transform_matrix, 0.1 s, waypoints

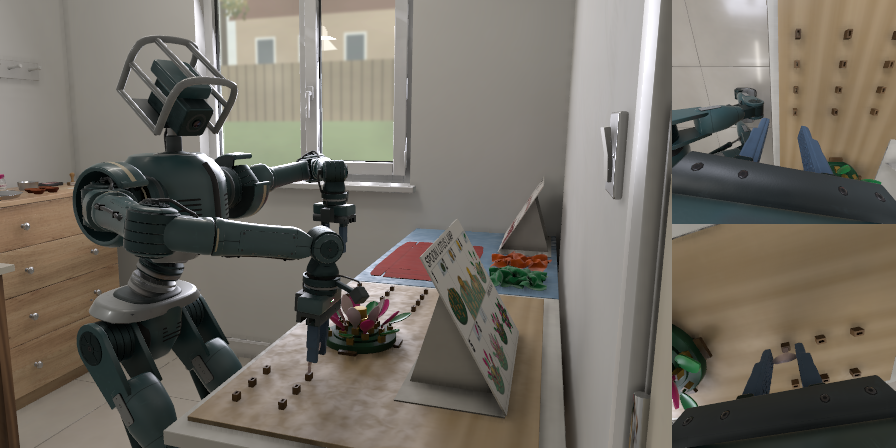R 522 -161 68, -8 -1 -100, 15 -99 0, 31. L 300 310 158, 0 0 -100, 100 -7 0, 41. Base. Camera 1065 -1068 496, -48 86 -17, 88 48 0
right matrix: 0.985 0.153 -0.076 0.522 0.153 -0.988 -0.011 -0.161 -0.077 0.000 -0.997 0.068; gripper: 0.031
left matrix: 0.068 0.998 0.003 0.300 0.998 -0.068 0.002 0.310 0.003 0.003 -1.000 0.158; gripper: 0.041
base: 0.000 0.000 0.000

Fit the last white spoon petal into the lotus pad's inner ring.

right matrix: 0.979 -0.191 -0.073 0.521 -0.190 -0.982 0.015 -0.153 -0.075 -0.001 -0.997 0.119; gripper: 0.027
left matrix: 0.076 0.997 0.007 0.301 0.997 -0.076 0.004 0.309 0.005 0.007 -1.000 0.158
base: -0.001 0.000 0.000
